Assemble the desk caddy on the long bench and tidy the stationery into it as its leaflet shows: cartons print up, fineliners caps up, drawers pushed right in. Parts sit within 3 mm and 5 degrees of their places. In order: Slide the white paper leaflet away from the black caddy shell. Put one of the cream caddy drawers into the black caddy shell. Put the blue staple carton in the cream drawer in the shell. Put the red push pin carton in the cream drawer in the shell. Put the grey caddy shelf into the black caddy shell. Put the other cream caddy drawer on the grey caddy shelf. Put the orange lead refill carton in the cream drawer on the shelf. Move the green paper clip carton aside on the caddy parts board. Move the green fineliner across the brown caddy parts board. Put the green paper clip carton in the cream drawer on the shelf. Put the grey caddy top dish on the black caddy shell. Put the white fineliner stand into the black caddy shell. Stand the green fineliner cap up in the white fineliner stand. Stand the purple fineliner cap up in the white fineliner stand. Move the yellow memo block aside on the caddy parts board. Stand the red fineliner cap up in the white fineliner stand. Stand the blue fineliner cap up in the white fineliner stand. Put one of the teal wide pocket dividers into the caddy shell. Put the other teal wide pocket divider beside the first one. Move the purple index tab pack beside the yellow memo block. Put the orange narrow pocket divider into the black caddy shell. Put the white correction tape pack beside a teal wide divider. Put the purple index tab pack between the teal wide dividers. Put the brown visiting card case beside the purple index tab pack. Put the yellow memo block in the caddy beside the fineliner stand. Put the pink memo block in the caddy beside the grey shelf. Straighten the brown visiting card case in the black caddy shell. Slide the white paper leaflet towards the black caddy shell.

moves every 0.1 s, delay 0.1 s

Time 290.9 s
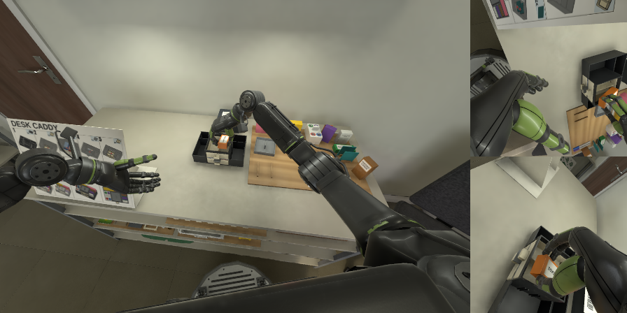C550 R489623371500600504401499514033t515523624i524571625m506571625r490542556l478541551e557591311 L440603324588524540529405493096t515512623i521394624m504394625r487393622l472396602e368563236 E492550

R502506500
R502503499
R501501499500500500500
hold
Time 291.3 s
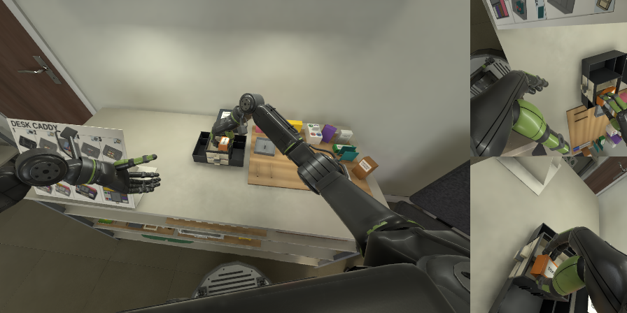C550 R489626371501600504401500514033t515523624i524571625m506571625r490542556l478541551e557591310 L440603324588524540529405493096t515512623i521394624m504394625r487393622l472396602e368563236 E492550

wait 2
Rt500511497i499495499m500494498
Rt500501500i500499500m500499500
Rt500498500i500502500m500502500
Rt500497500i500504500m500504500
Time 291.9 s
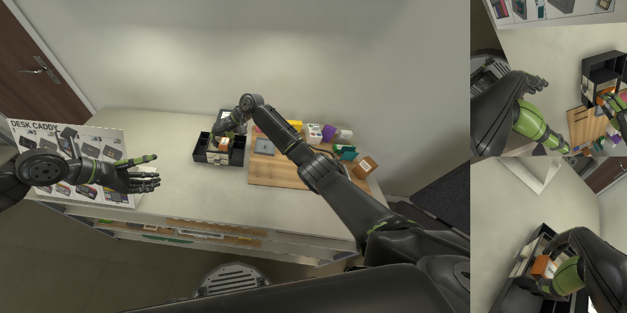C550 R489626371501600504401501514036t515521624i524572625m506572626r490542556l478541551e557591310 L440603324588524540529405493096t515512623i521394624m504394625r487393622l472396602e368563236 E492550

Rt500494500i500507500m500507500r500499502l500499501
Rt500494500i500506500r500497503l500498505
Rt500496500i500503500m500503500r500499506l500499504
Rt500499500r500499504l500499503
